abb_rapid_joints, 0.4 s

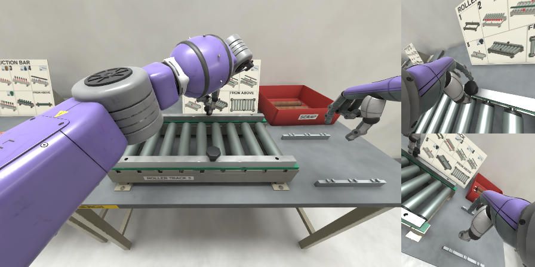R joints 146 85 -90 117 82 -78 33, 482 -357 1002, 0 0 -100, 100 0 0, 36, tips 15 12 124, 15 82 126, 7 44 74, -10 41 66. L joints 129 -9 -85 40 53 -96 86, 684 -30 950, 0 0 -100, -76 -65 0, 21, tips 2 -21 125, 28 -70 126, 6 -44 70, -10 -42 61. Torso joints 312. Base. Head 0 39. Camera 202 0 1204, 78 0 -63, 0 -100 0
T_ROB_R: MoveAbsJ [145.9,85.0,-89.8,117.2,82.1,-77.6,33.0], vmax, fine, tool0;
T_ROB_R: g_MoveTo 35.9;
T_ROB_R: Set_thumb [14.9,11.8,124.2];
T_ROB_R: Set_index [15.4,81.6,125.6];
T_ROB_R: Set_middle [6.6,43.7,74.1];
T_ROB_R: Set_ring [-10.1,40.7,65.7];
T_ROB_L: MoveAbsJ [129.4,-9.2,-84.6,40.3,52.8,-95.5,85.9], vmax, fine, tool0;
T_ROB_L: g_MoveTo 21.4;
T_ROB_L: Set_thumb [2.3,-20.9,124.6];
T_ROB_L: Set_index [28.3,-70.4,125.8];
T_ROB_L: Set_middle [6.5,-44.3,69.9];
T_ROB_L: Set_ring [-10.1,-42.2,61.4];
Set_torso [312.3];
Set_base [0.0,0.0,0.0];
Set_head [0.0,38.9];

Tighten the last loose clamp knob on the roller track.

T_ROB_R: g_MoveTo 36.1;
T_ROB_R: Set_thumb [14.6,11.2,124.1];
T_ROB_R: Set_index [15.4,81.5,124.9];
T_ROB_R: Set_middle [6.6,43.7,74.2];
T_ROB_R: Set_ring [-10.2,40.6,65.8];
T_ROB_L: g_MoveTo 7.3;
T_ROB_L: Set_thumb [18.0,-30.3,122.6];
T_ROB_L: Set_index [16.1,-61.0,123.8];
T_ROB_L: Set_middle [6.5,-44.3,69.6];
T_ROB_L: Set_ring [-10.0,-42.1,61.5];
Set_base [0.1,-0.1,0.0];
